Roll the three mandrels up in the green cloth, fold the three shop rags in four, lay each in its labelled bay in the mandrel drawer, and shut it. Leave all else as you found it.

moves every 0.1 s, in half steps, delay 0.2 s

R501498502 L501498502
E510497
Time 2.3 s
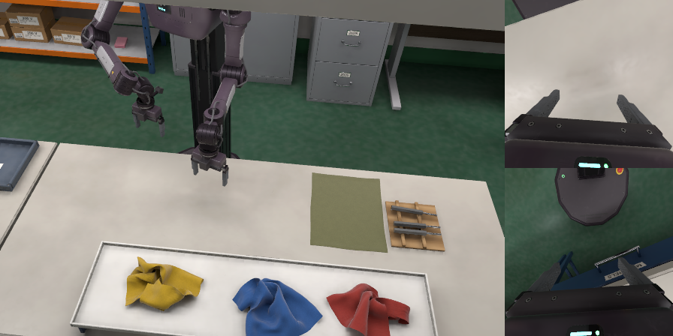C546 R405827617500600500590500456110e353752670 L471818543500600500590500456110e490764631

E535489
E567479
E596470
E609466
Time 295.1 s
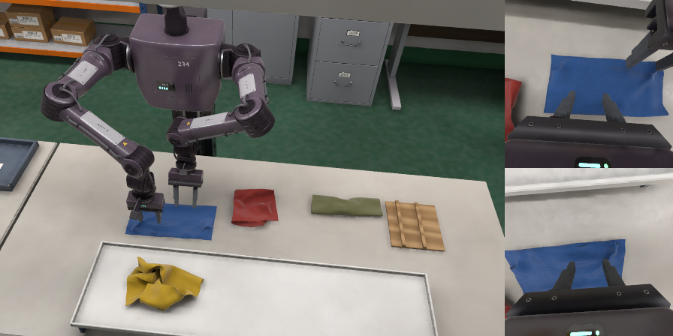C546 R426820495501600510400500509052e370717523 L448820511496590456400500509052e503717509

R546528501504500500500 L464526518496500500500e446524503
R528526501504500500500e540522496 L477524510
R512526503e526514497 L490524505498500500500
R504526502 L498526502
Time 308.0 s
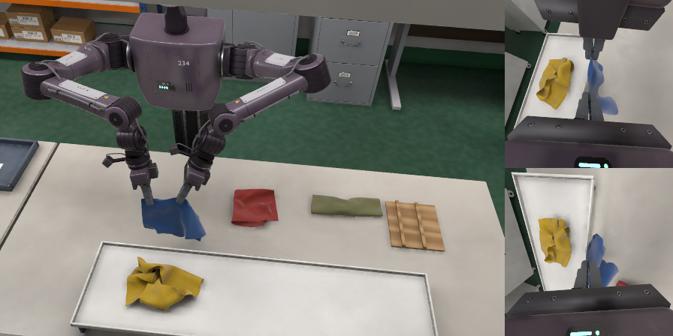C546 R431774477516594471492530595003e354702530 L452774479455584469491531595003e547692532

L500498502
hold
hold
hold
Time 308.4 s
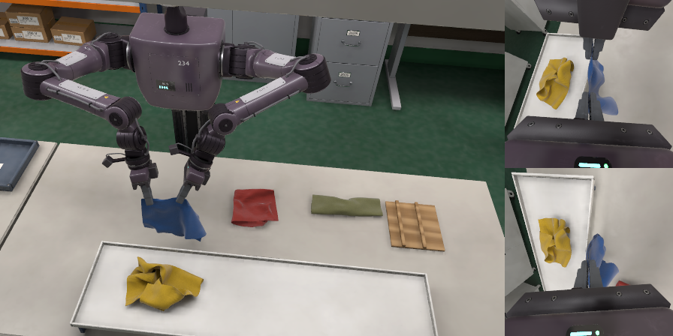C546 R431774477516594471492530595003e354702530 L452774479455584469491531595003e547692532

R498500502 L498500502
R499512506 L499512508
R499526512 L499526514
R498536524 L501540526
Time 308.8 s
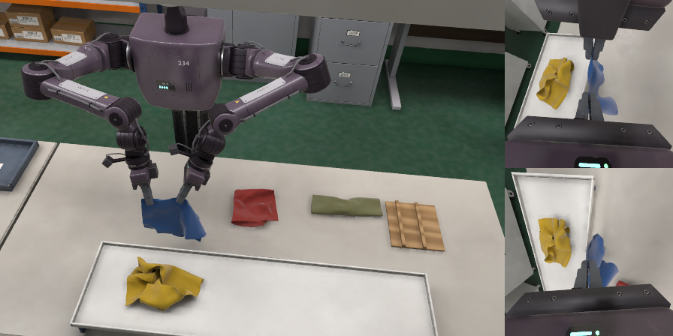C546 R431775477516594471492530595003e354702530 L452775480455584469491531595003e547692531

R498542536 L500546536502500500500
R494538545502500500500 L497540549
R493534553504500500500 L495532555504500500500
R494532559504500500500 L496530557
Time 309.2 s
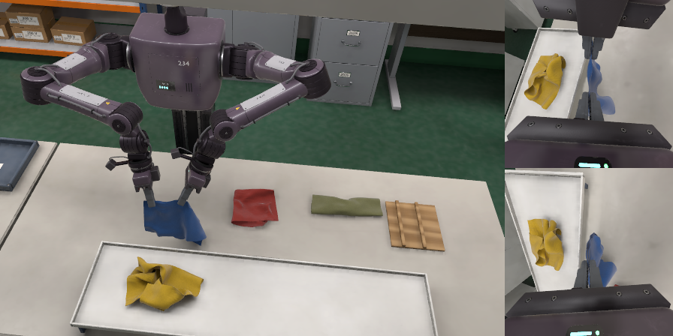C546 R430785485516595472492529595003e352707531 L451785488455584470491529595003e548696530

R494534559504500500500e488514505 L496532557504500500500e505530493
R497536555e492512503 L495534555e505534493
R499538550502500500500 L497536551502500500500
R497540553504500500500 L497538549502500500500
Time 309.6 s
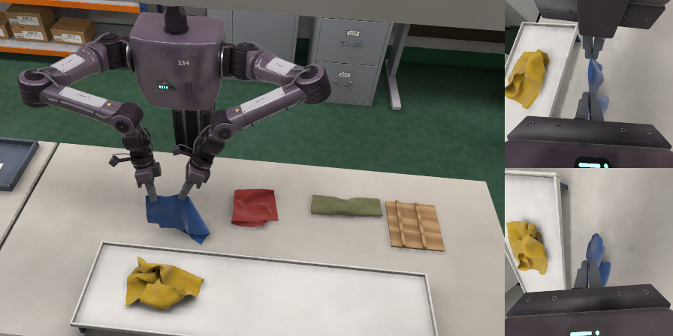C546 R429792496516595474492528596003e349710532 L450792499455585472491527596003e549702529

R495542553 L497540549504500500500
R495542553502500502500 L497542553e503540494
R497538551502500502500 L499540550502500500500e506546497
R501542550504500500500 L501542550
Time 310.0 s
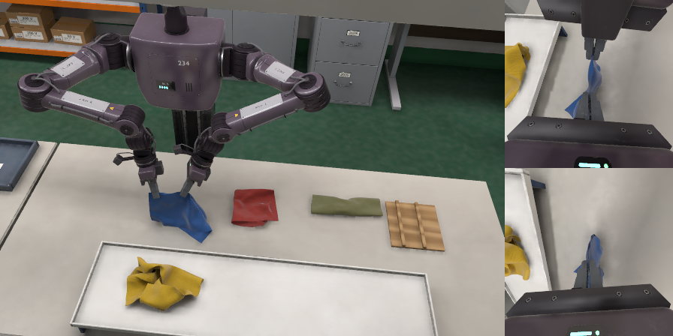C546 R429802509516596476492525596003e347715532 L450802511456586474491525596003e549708528

R501544548504500500500 L499544548502500502500e504546498
R499546546 L497546547504502502500e506554503
R498548544502500500500 L499548546
R498548544504500500500 L498548544502500500500
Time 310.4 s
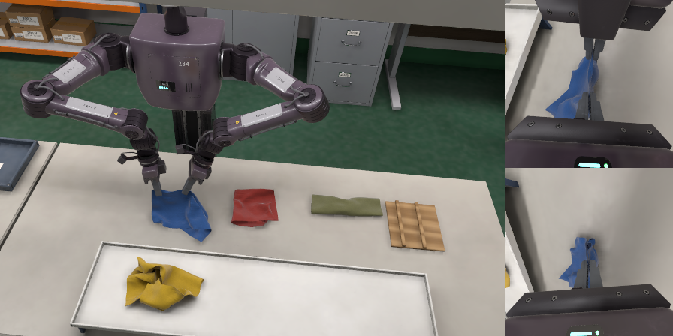C546 R429813519516596478492523597003e348722532 L450812521455586476492523597003e550719527

R498546542e506524499 L498546542502500500500e503550508
R499536534502500502500e506518499 L501538534502500500500e507546513
R500524524e504516500 L503526526e505526510
R499512512e500508502 L501512514e500510502
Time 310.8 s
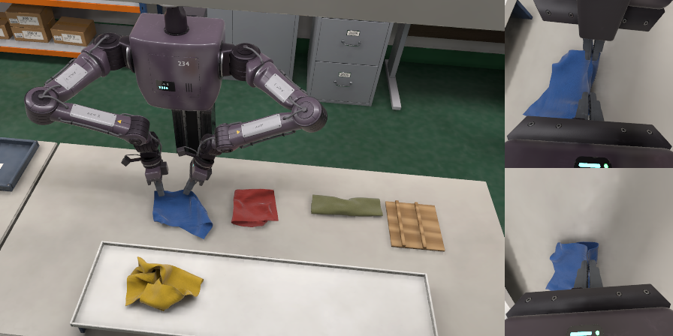C546 R429821526515597480491521597003e349728532 L449821528455586477492521597003e550729529

R499504506e498504500 L501504506502500500500e500504500
Re498500500 Le502500500
hold
hold
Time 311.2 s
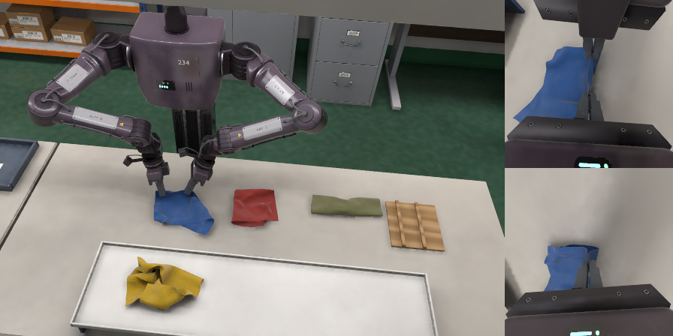C546 R429823528515597481491521597003e349729532 L450823530455587478492520598003e550730529

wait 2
R498500502500500500505 L498500502500500500506
R498502504500500500518 L498500504500500500518
R499504506 L501502506
R501504506500500500525 L501504508498500500525
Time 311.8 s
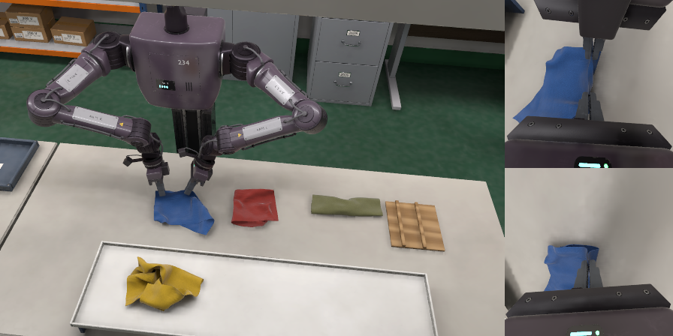C546 R429823528515597481492521597003e349729532 L450823530455587478492520598003e550730529

R501502506 L501504506
R500500504500498500500 L500500504500500500500
R498490502500494502500 L502492500502496498500
R494478501502488504500 L502482496504490496500
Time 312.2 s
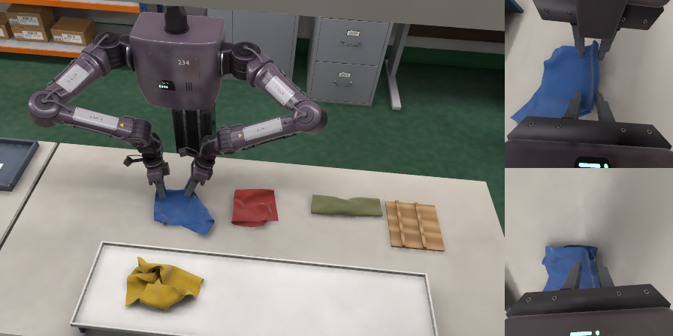C546 R429824529515597481491521597028e349730533 L450824531455586478492521597028e550731530

R492464499505480508500 L503470494508484495500
R491456493505476512500 L505462489509480493500
R493464487505474512505 L508464481507478491505
R494478478503472512500 L510470475507478491500
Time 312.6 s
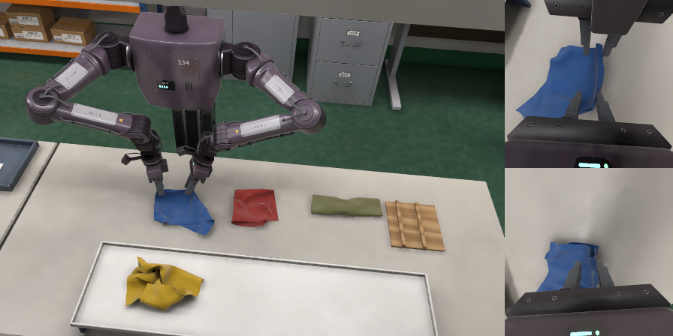C546 R427817528512598486477517596028e350724531 L451818529461589477481516597028e548728527

R496490480501472510500 L511480473507476493500
R498496484499472508503 L513488471507476493500
R499500486497470508500 L513496471508476495497e489486487
R500500484495470509500e519484490 L513502469508476497500e493490493
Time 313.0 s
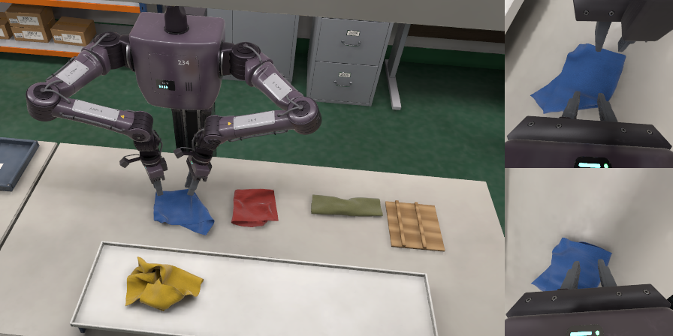C546 R426814523507599489456513589033e353720529 L453813523470592476465512593033e544724523

R500500482497472508500 L515506466506476499500e500496500
R500502482497472508500 L516506462506476499500
R500506482497472508500 L518508462508476497500
R500506480497472508500 L516508462506476497500
